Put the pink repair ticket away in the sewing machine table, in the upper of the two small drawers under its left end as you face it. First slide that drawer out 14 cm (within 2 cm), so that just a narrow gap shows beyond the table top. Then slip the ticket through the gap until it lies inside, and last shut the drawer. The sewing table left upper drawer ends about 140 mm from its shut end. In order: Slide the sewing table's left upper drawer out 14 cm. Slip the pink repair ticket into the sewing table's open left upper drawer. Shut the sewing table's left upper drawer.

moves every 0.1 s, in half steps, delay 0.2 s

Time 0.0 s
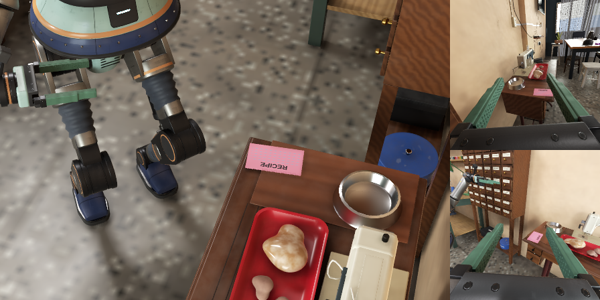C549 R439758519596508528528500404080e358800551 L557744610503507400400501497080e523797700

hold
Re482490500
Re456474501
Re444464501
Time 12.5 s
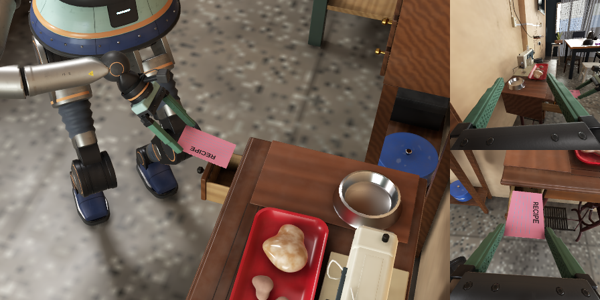C549 R485820535564574480470500405075e377771531 L557744610503506400400501497080e523797700

hold
R508512498502498508500
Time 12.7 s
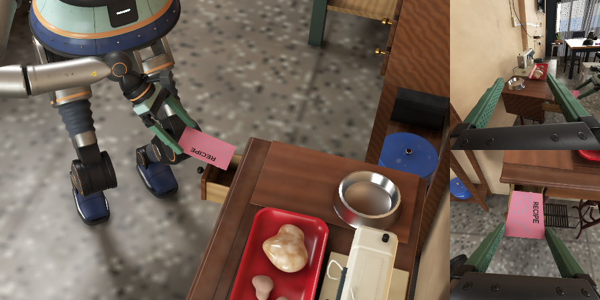C549 R485820535562576480469500405075e378771531 L557744610503507400400501497080e523797700

R520522494504496514500
R540524487504498518500
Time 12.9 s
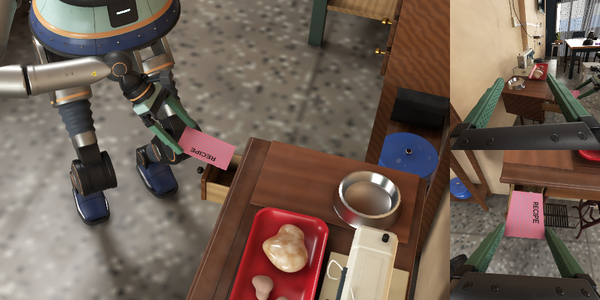C549 R485820535562576480469500405075e378771531 L557744610503507400400501497080e523797700

R556522483504498518500
R564520479504500514500
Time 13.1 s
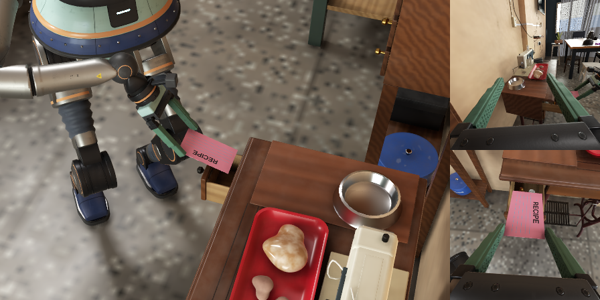C549 R487823534558579482471500404075e382770530 L557744610503507400400501497080e523797700

R564520479504500510500
R560520481502500510500
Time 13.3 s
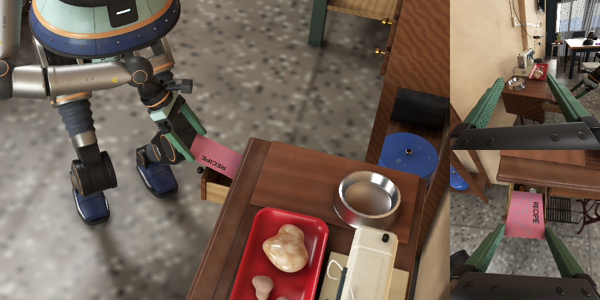C549 R493825533553584484472500404075e391769531 L557744610503507400400501497080e523797700

R554518483502500508500
R544522485502500506500
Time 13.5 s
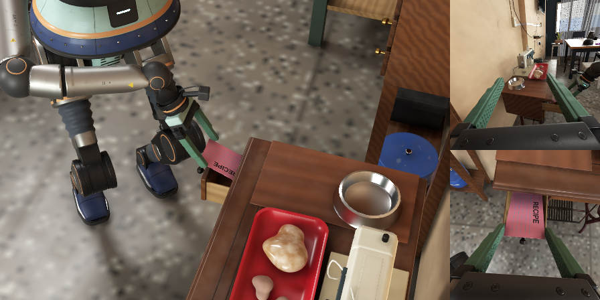C549 R500828530549586486472500404075e400769532 L557744610503507400400501497080e523797700

R536526487502500504500
R524526494
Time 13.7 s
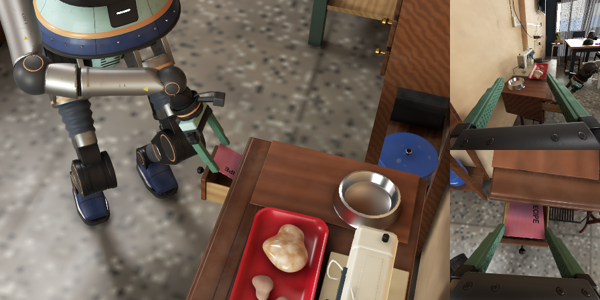C549 R505829529546588486472500404075e408769535 L557744610503507400400501497080e523797700

R512524496498500500514
R504514498
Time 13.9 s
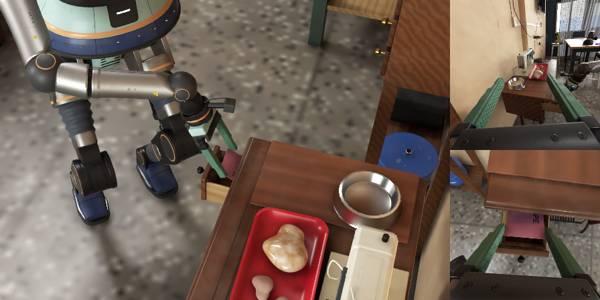C549 R510833527544589487472500404075e413770537 L557744610503507400400501497080e523797700

hold
hold
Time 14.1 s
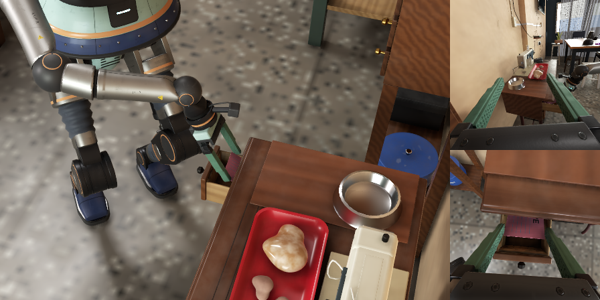C549 R512836527544589487472500404079e415771538 L557744610503507400400501497080e523797700

hold
hold
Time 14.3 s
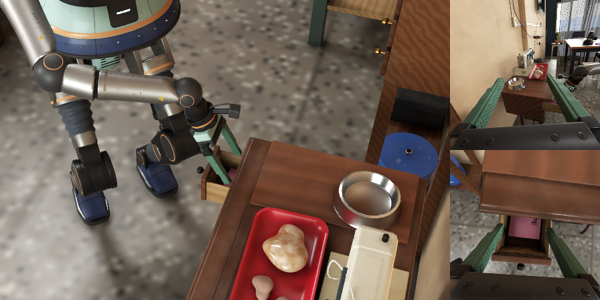C549 R512836527544589487472500404080e415771539 L557744610503507400400501497080e523797700

R484488502498502494500
R468476507496504486500
R458470511496504480500
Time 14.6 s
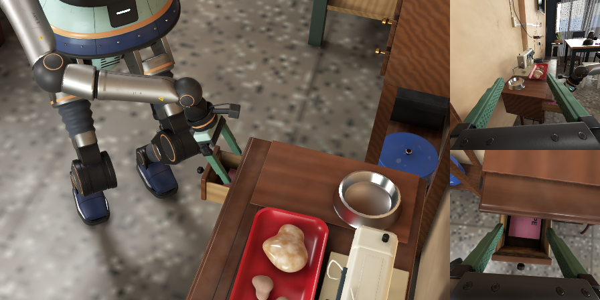C549 R512836527544589487472500404080e415771539 L557744610503507400400501497080e523797700

R452476515494502476480
R446486517492502472500
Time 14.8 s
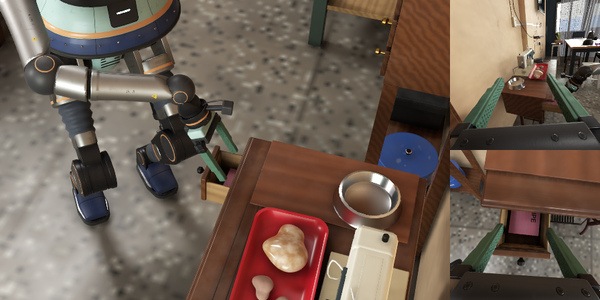C549 R508833527548586484470499404080e409771536 L557744610503506400400501497080e523797700

R440498519491504470468
R450518517491504470500
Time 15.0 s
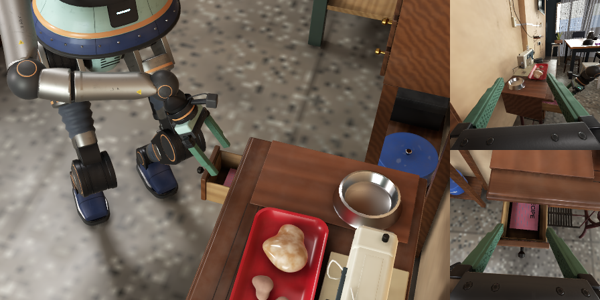C549 R503830529556581482469500405078e400772533 L557744610503506400400501497080e523797700

R466540511490504472500
R482556506490502474500
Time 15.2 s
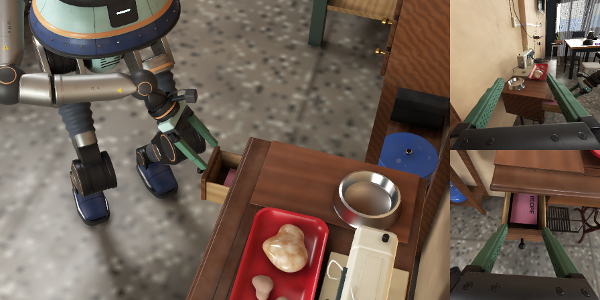C549 R497830531564574478468500405060e388776532 L557744610503506400400501497080e523797700

R494560502492500478500
R502556498494500486500
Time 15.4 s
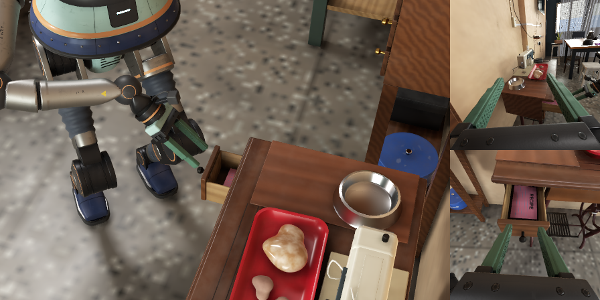C549 R492834532571565475466500406046e380783535 L557744610503506400400501497080e523797700

R506542496496500492500
R506522498
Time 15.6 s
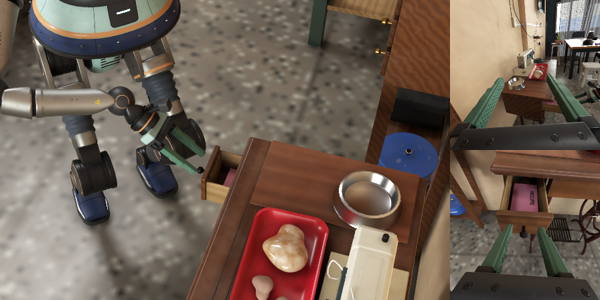C549 R492841533577558473466501406046e377790539 L557744610503506400400501497080e523797700

R502508500500500498500
hold
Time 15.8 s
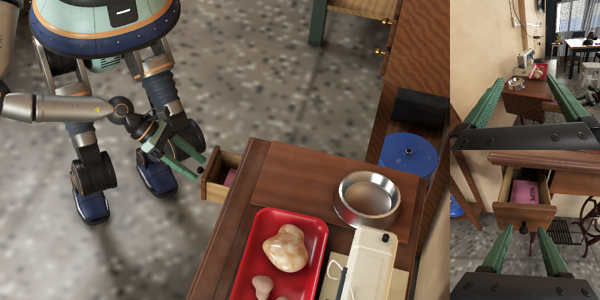C549 R492846532578555472466500406046e377794542 L557744610503507400400501497080e523797700

hold
R512500498
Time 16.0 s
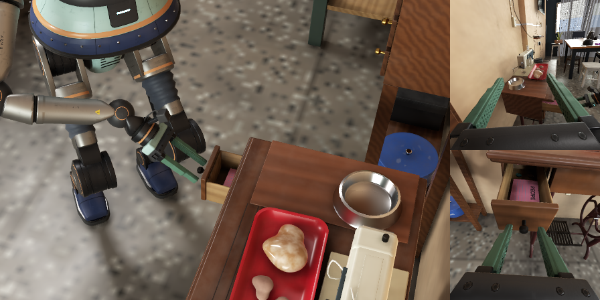C549 R493847532579555472467500406046e377795542 L557744610503507400400501497080e523797700

R524500496
R536500491
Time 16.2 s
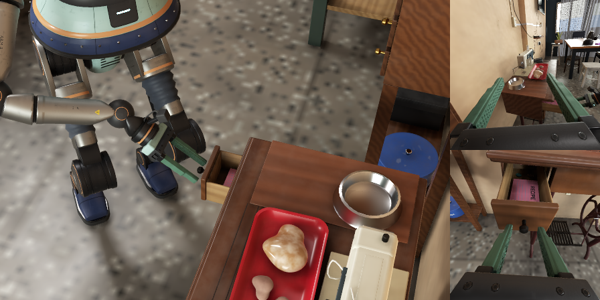C549 R493847532579555472467500406046e377795542 L557744610503507400400501497080e523797700

R546500487
R558500483
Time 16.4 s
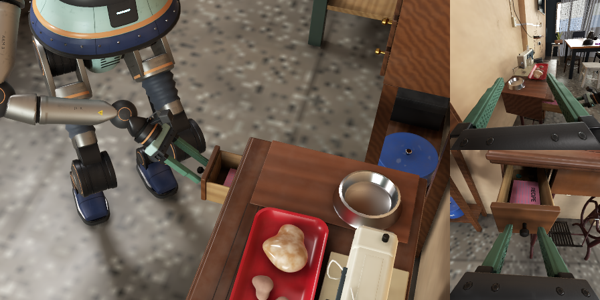C549 R495847532579555472466500406046e379795542 L557744610503507400400501497080e523797700

R566498479e564500505
R572498477e570498509
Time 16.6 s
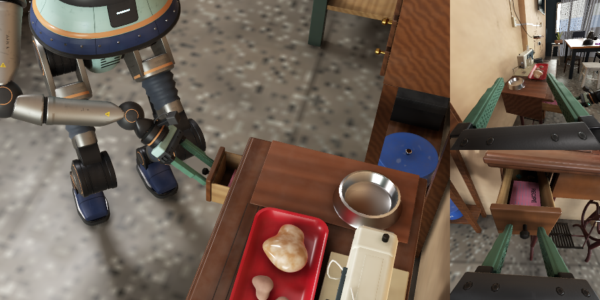C549 R500847531579555472467500406046e384795542 L557744610503507400400501497080e523797700

R572498477e574488507
R570498477e574482509
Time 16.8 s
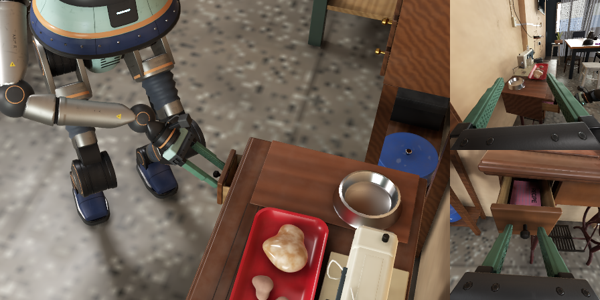C549 R507847528579555472467500406046e391795542 L557744610503507400400501497080e523797700

R566498479e572482513
R554498483e562482513
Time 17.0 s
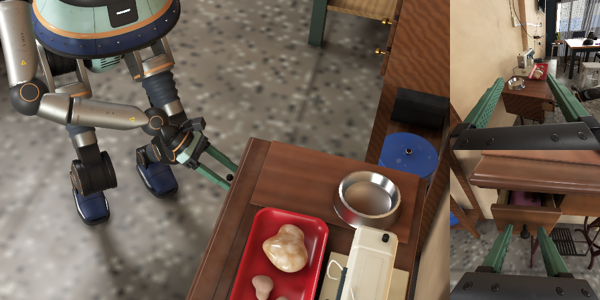C549 R515847526579555472467500406046e399793543 L557744610503507400400501497080e523797700

R540500487e546486513
R528500492e534490511
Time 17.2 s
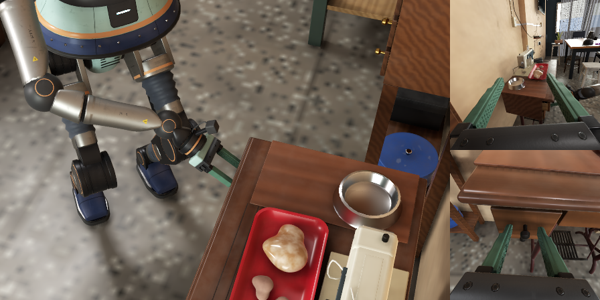C549 R522847524579555472467500406046e407791545 L557744610503507400400501497080e523797700

R520500494e526492510
R512500496e514496506
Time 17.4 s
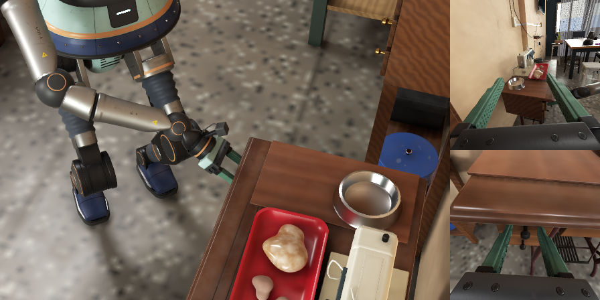C549 R527847522579555472467500406046e413789546 L557744610503507400400501497080e524797700

Re506498504
hold
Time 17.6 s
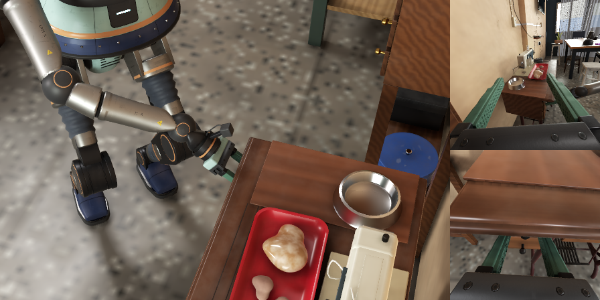C549 R529847522579555472467500406046e416788547 L557744610503507400400501497080e523797700

R506500498498502498500
hold
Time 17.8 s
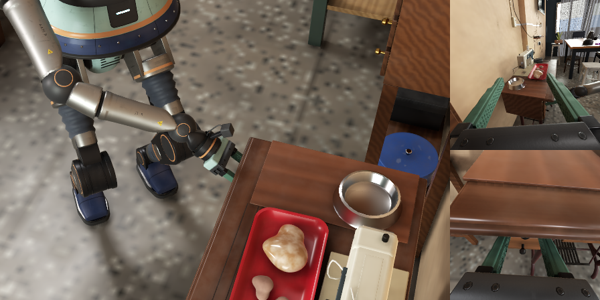C549 R529847522579555473467500406046e416788547 L557744610503507400400501497080e523797700

hold
R488498504
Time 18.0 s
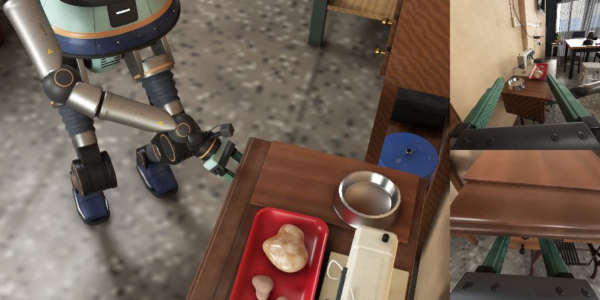C549 R529847522579555472467500406046e416788547 L557744610503506400400501497080e523797700

R466496511500502500534
R440494517
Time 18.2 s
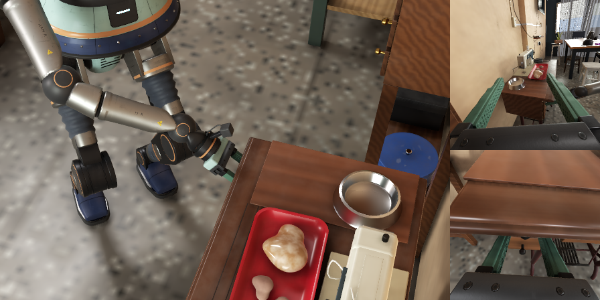C549 R529847522579554472467500406046e416789547 L557744610503506400400501497080e523797700

R428484523
R424480525
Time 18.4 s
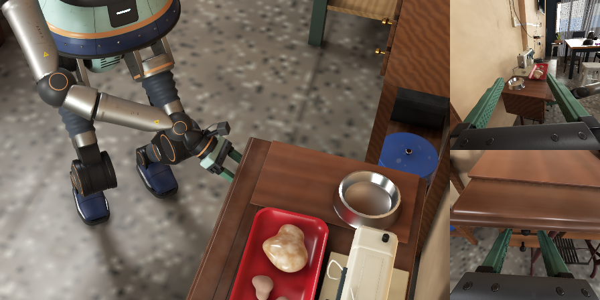C549 R526846523579554472466500406046e411790546 L557744610503506400400501497080e523797700

R428478523
R442482519
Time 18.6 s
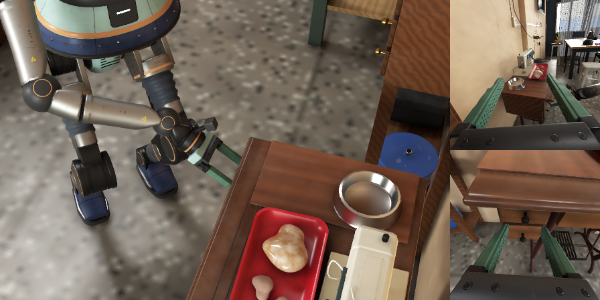C549 R518845525579554471466500406064e402792543 L557744610503506400400501497080e523797700

R462488513
R478496506
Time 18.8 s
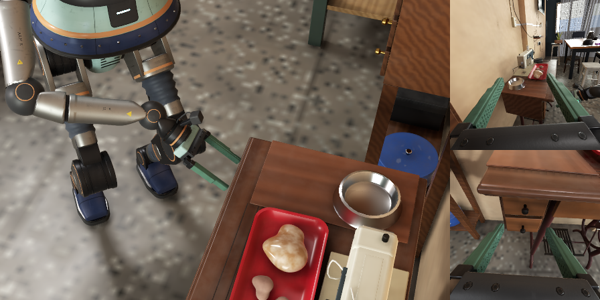C549 R510842528579554471466500406080e393793541 L557744610503506400400501497080e523797700

hold
hold
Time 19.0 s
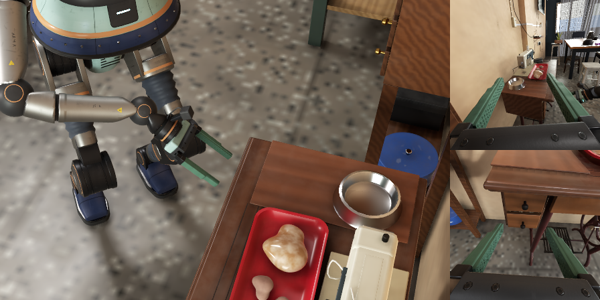C549 R506841529579554471466500406080e389792541 L557744610503506400400501497080e523797700

R500500500
hold
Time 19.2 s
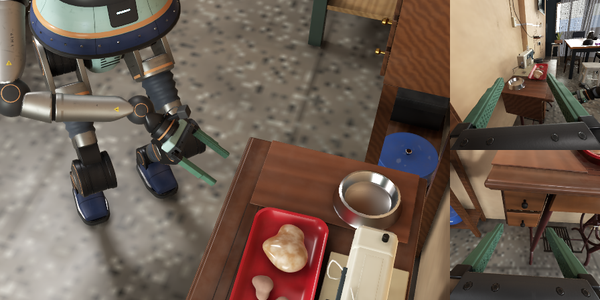C549 R505840529579554471466500406080e388792541 L557744610503506400400501497080e523797700

hold
hold
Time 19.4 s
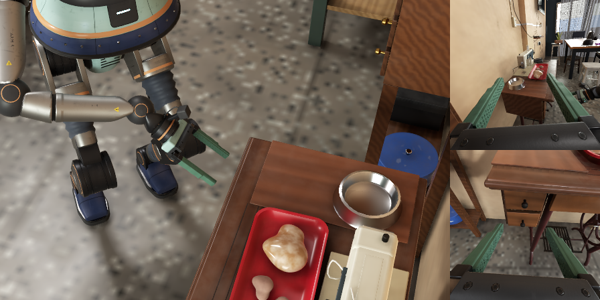C549 R505840529579554471466500406080e388792541 L557744610503506400400501497080e523797700

hold
hold
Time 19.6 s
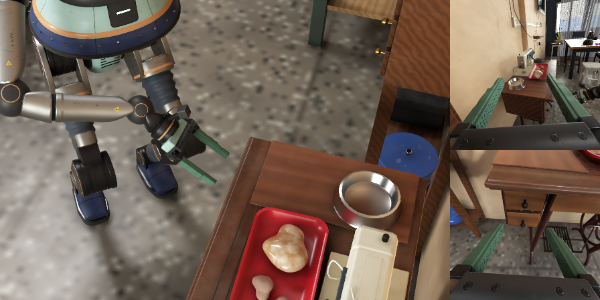C549 R505840529579554471466500406080e388792540 L557744610503507400400501497080e523797700

hold
hold
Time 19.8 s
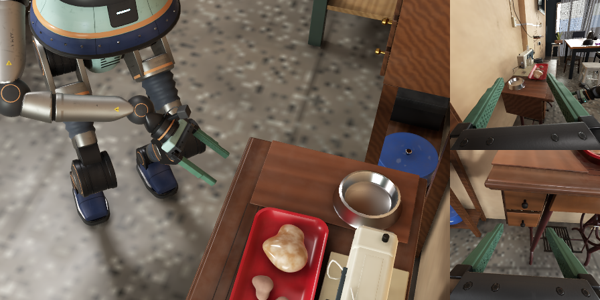C549 R505840529579554471466500406080e388792540 L557744610503507400400501497080e523797700

done
